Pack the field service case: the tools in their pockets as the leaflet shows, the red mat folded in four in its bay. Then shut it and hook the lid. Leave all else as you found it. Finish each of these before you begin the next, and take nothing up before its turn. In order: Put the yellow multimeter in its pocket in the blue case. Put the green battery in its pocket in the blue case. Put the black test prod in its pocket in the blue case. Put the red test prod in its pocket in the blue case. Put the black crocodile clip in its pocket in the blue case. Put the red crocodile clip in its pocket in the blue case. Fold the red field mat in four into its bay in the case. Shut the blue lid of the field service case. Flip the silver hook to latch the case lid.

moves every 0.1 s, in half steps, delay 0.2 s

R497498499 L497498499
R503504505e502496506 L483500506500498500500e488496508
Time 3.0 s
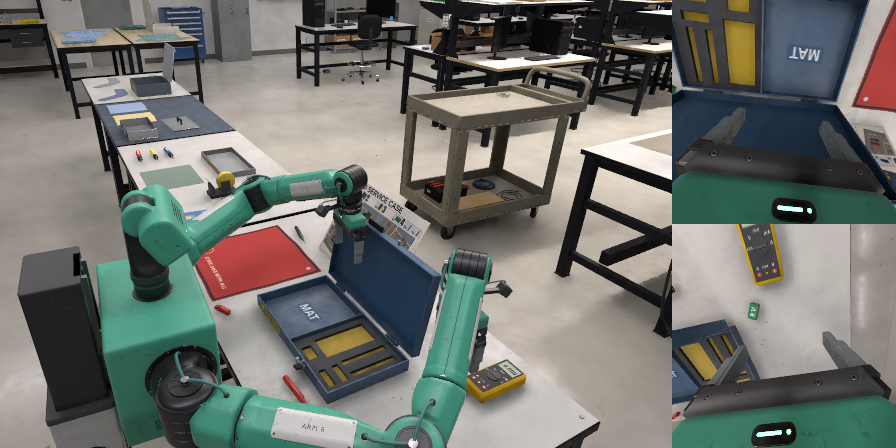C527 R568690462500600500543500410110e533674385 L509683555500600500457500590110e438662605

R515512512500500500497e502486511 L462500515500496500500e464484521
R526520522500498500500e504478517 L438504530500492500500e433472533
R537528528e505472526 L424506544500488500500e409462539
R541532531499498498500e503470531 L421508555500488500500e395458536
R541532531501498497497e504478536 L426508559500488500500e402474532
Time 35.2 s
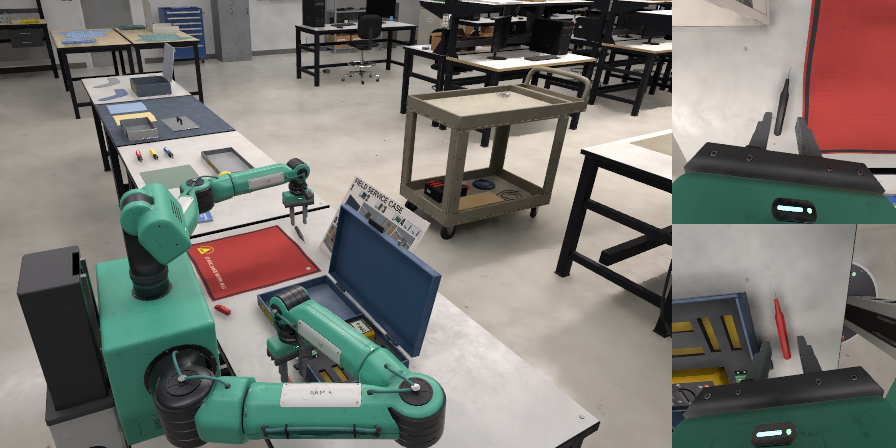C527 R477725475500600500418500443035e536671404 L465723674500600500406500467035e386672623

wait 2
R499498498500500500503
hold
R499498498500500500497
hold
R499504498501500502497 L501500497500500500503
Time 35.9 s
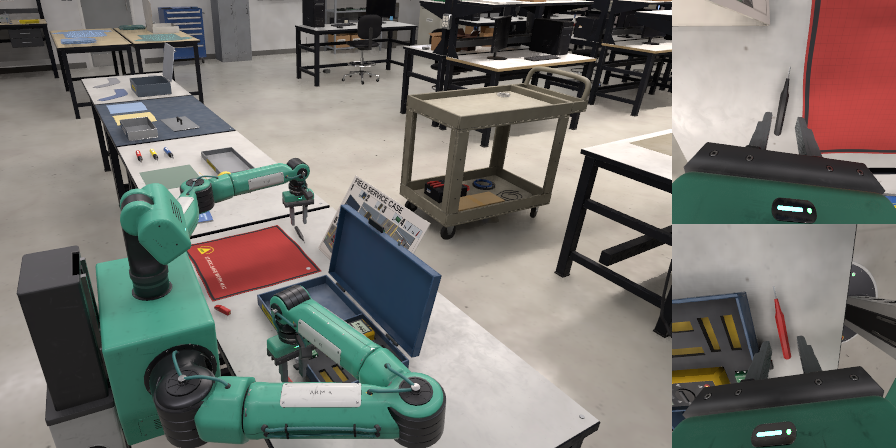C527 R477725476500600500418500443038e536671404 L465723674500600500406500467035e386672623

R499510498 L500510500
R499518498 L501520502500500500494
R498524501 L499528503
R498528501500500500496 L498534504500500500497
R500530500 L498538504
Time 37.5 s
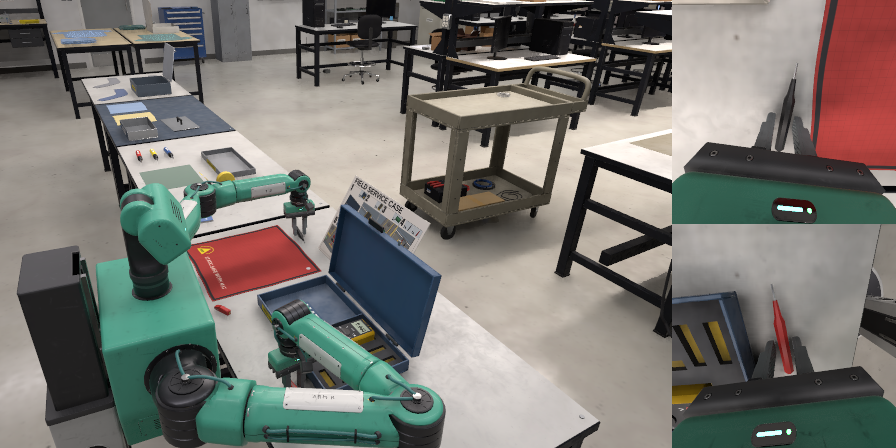C527 R477735476500600500418500443025e536679405 L465735676500600499406500467026e388676623

hold
R498498497500500500497 L499496498502500499497
hold
R499498498500500500497 L498498497500500500497
hold
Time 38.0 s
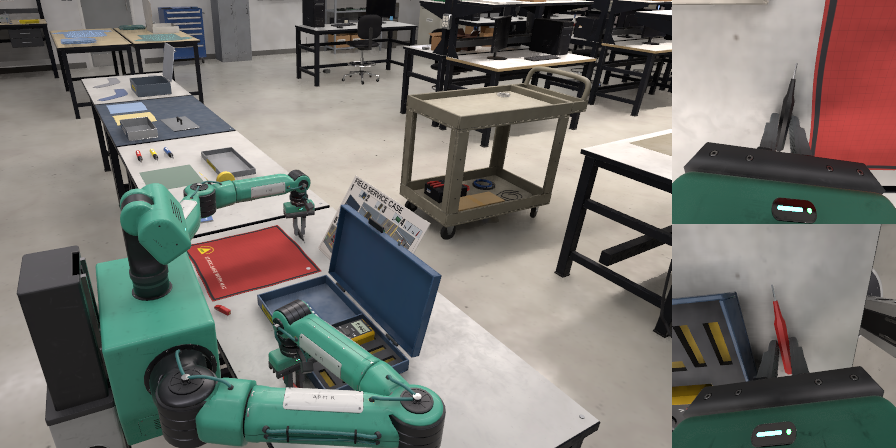C527 R477735476500600500418500443016e536679405 L465735676500600500406500467017e387676623

R499500498500500500497 L501498497500500500497
hold
R499500498500500500497 L501498497500500500497
R499500498500500500497 L499498498500500500497
R499500498502500499497 L498498497500500500497
Re498494501
Le507496500
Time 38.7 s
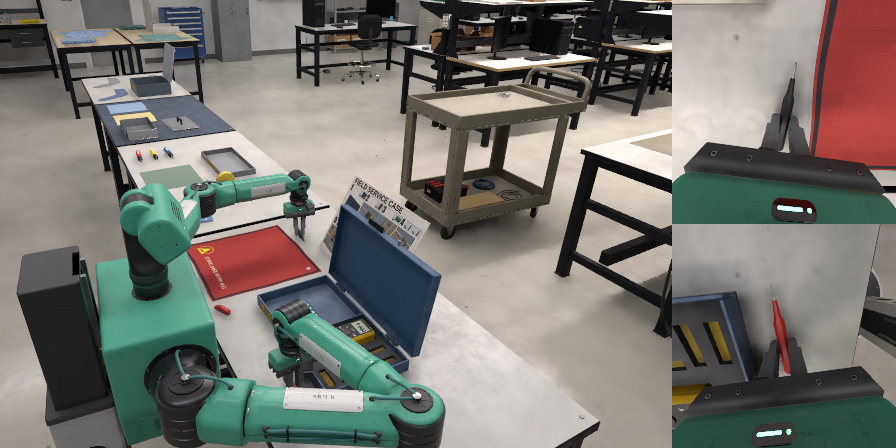C527 R477735476500600500418500443014e536679405 L465735676500600500406500467014e388676623

L499498498500500500497
R501500497500500500497
hold
hold
R499476498 L496474498
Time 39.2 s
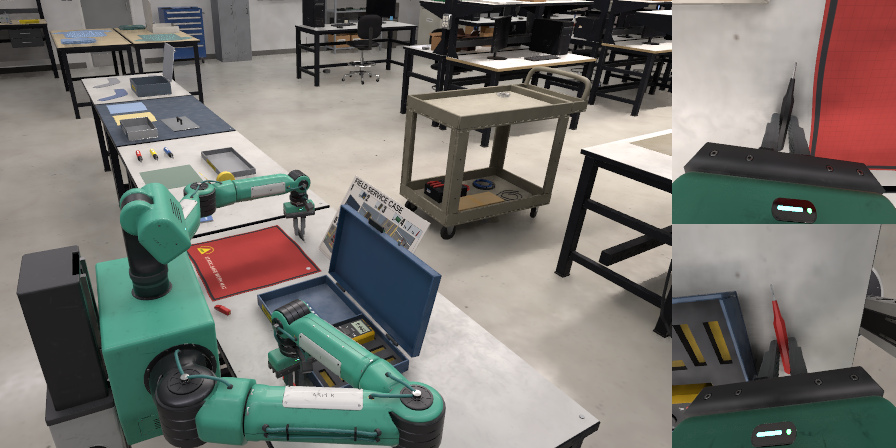C527 R477735476500600500418500443014e536677405 L465735676500600500406500467014e388676623

R499454498 L493452497
R502442499500492500500 L491442489500494500500
R509442499500482500500 L488446477500486500500
R520450506500474500500 L486446456500480500500
R528460511500470500500 L481450436501474502500
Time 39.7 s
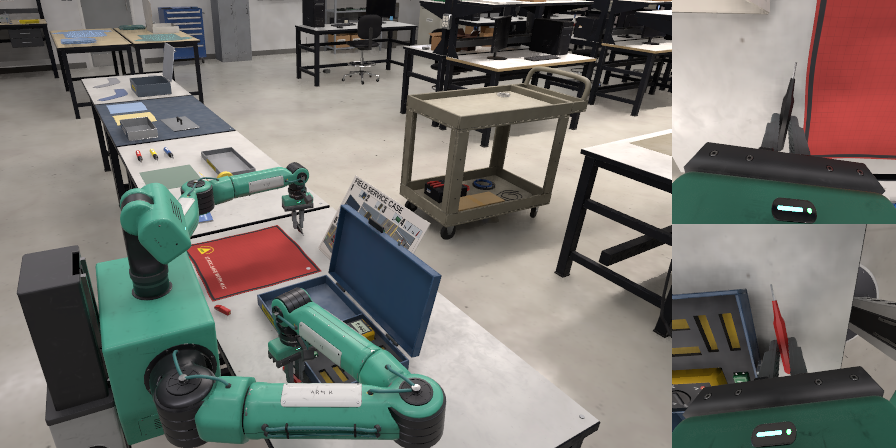C527 R478725477500600500420500440014e536672405 L464726675500600499407500464014e386674623

R532472513500470500500 L480456420500472500500
R532480513500470500500 L482462412500474500500
R530490514500470500500 L485470410500474500500
R527496513500470500500 L491478411498474501500
R525500513500470500500 L498486418497472499500
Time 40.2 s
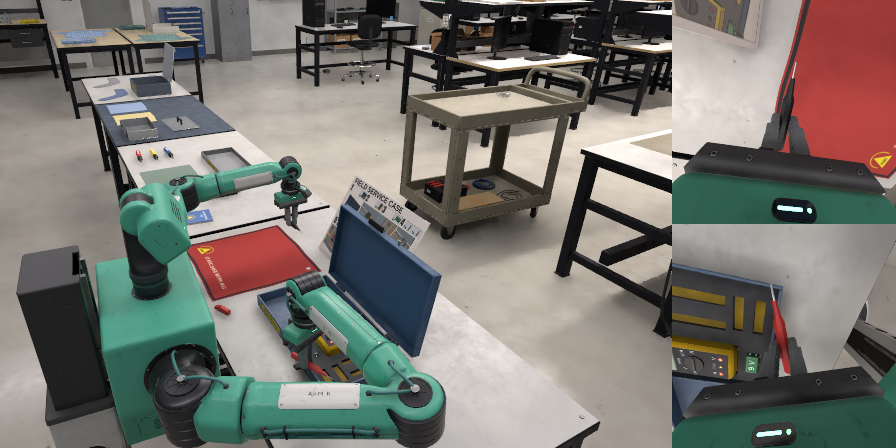C527 R486717480500600500440500420014e536669402 L459715656500600501418501443014e373672623

R525500513502468499500 L502492425497472499500
R523500514502470499500 L503494427498472501500e496492498
R523500514499470498500e502504506 L502492430500472500500
R523498514499470498500 L504492431500472500500
R521496515502470499500 L504494431498472501500
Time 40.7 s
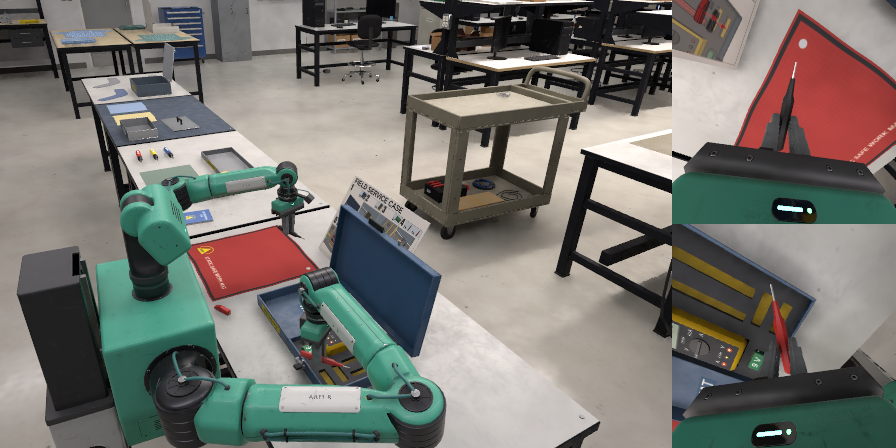C527 R493717485500600500465500406014e536672402 L459712635500600500436500423014e368671622

R520500516500470500500 L505496430498472501500
R522500517500470500500 L507494429500472500500
R522500517502470499500 L507492429500474500500
R525500517502470499500 L509492428499474498500
R525500517500470500500 L511494429499472498500
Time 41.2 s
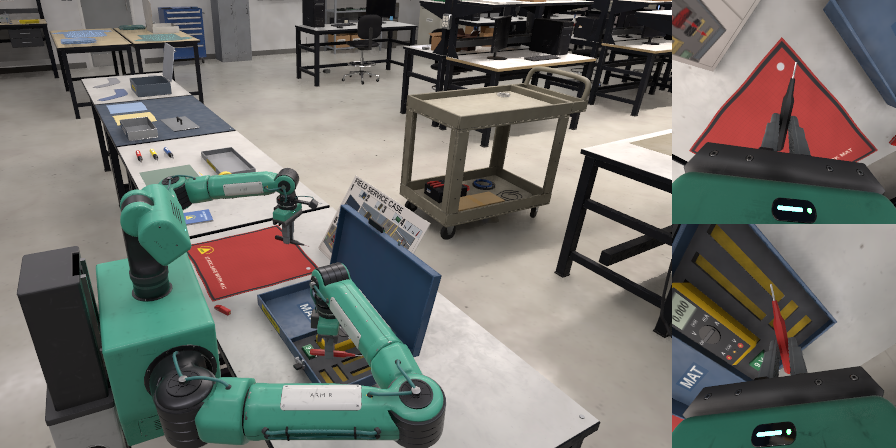C527 R500717490500600500497500400014e536673405 L461711615500600501460501408014e369670622

R525500517500470500500 L512496430500472500500
R527500516500470500500 L515496431498472501500
R528502518502470499500 L517496430498472501500
R533504522502470499500 L519494429500472500500
R534508523500470500500 L520494430500474500500
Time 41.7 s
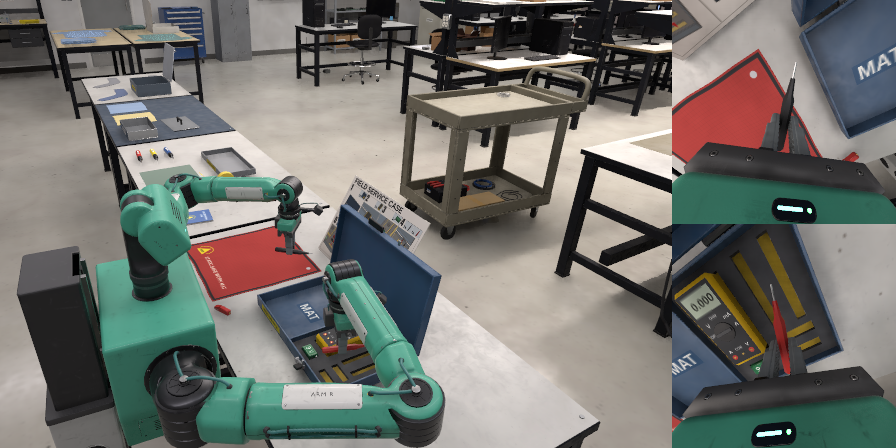C527 R506718495500600500523500403014e536674407 L464710598500600500483500401014e375669623

R533522522500472500500 L518498439500476500500e544482498
R530536521502476499500 L517500449500478500500
R525536517502482499500 L515498460499484498500
R518528510500488500500 L511498472499490498500
R508514505 L505496485500494500500
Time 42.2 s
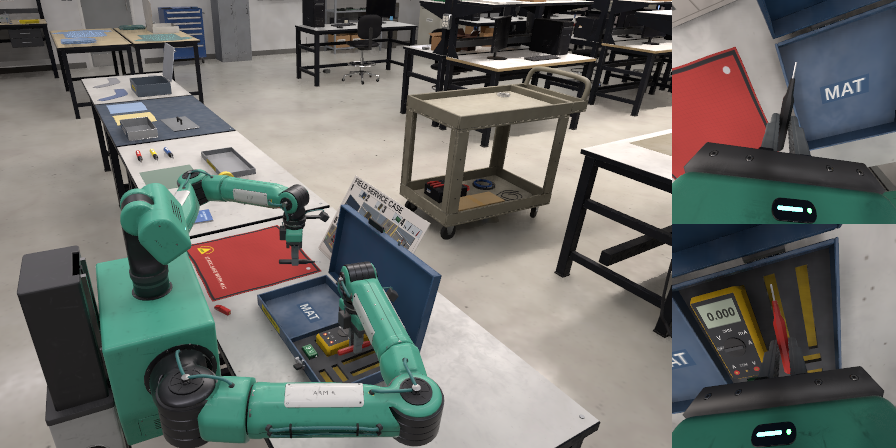C527 R516725502500600500548500412014e536679412 L470710582500600500507500400014e387664622

hold
R499498498501500497500
L499498498
hold
hold
